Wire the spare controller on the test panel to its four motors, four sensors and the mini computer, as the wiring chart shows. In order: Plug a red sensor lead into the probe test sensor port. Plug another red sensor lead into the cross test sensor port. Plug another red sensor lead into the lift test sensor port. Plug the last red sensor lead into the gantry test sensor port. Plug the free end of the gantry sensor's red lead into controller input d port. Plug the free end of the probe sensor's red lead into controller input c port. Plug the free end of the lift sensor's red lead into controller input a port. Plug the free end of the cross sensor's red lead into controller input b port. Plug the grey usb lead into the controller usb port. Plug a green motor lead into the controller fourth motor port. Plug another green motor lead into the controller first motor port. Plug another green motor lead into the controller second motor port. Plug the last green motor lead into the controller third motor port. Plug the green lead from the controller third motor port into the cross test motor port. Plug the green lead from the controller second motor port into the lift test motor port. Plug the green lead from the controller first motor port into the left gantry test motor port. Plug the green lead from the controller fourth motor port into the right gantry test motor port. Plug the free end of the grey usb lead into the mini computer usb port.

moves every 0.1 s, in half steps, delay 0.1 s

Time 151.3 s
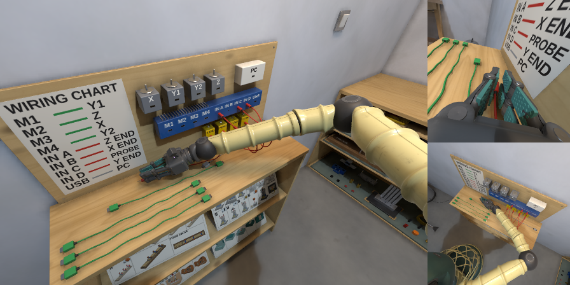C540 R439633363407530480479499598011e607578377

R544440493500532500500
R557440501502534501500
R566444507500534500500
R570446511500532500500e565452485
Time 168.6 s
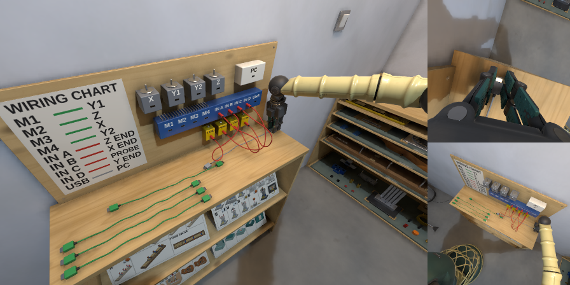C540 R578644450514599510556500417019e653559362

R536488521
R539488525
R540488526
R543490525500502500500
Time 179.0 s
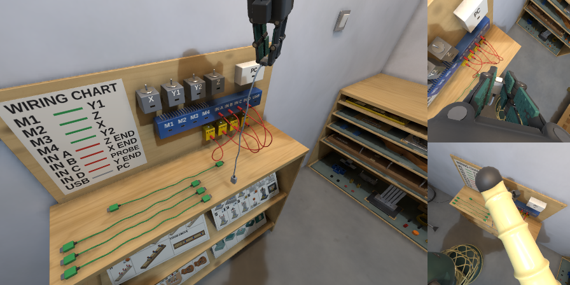C540 R530538376520594528581500441019e637493344

hold
hold
hold
hold
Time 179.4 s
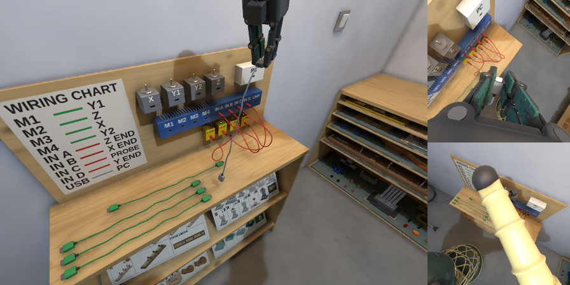C540 R529538375520594527581500441019e636493344

hold
hold
R500500500
hold
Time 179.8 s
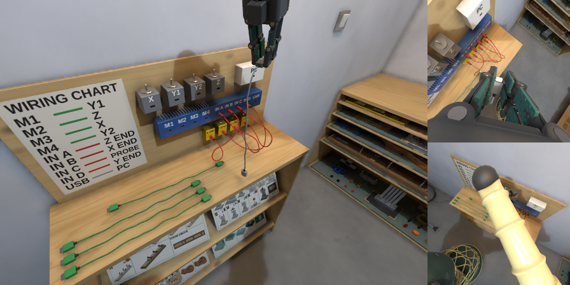C540 R529538375520594527581500441019e636493344

hold
hold
hold
hold
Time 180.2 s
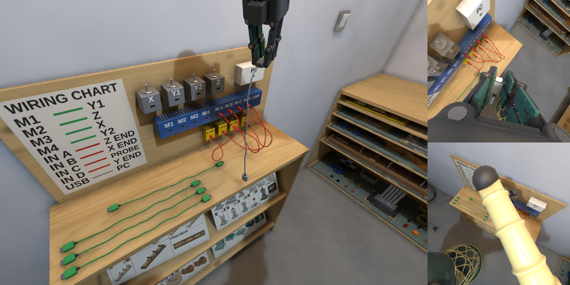C540 R529538375520594527581500441019e636493344

hold
hold
hold
hold
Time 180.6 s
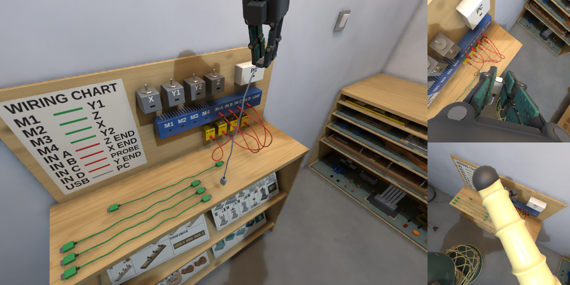C540 R529538375520594527581500441019e636493344

hold
hold
hold
hold
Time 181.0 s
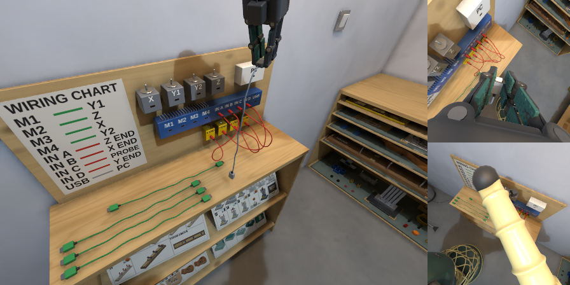C540 R529538375520594527581500441019e636493344

hold
hold
hold
hold
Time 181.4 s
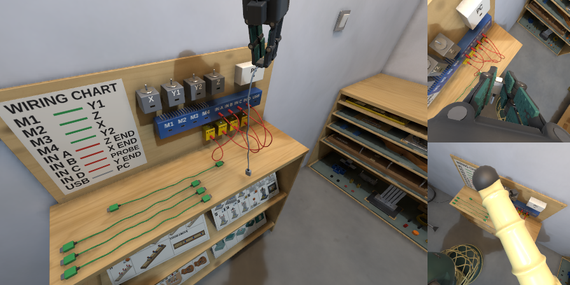C540 R529538375520594527581500441019e636493344

hold
hold
hold
hold
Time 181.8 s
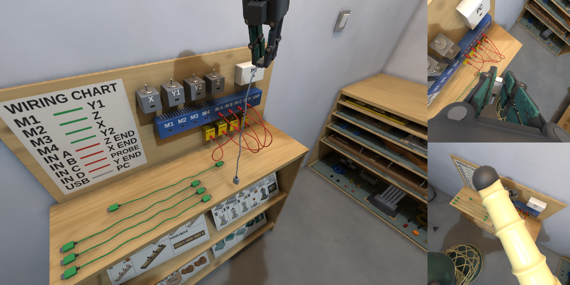C540 R529538375520594527581500441019e636493344

hold
hold
hold
hold
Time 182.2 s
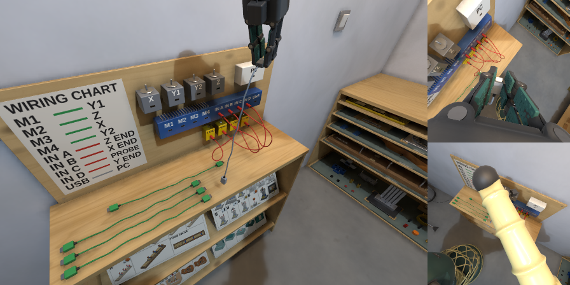C540 R529538375520594527581500441019e636493344

hold
hold
hold
hold
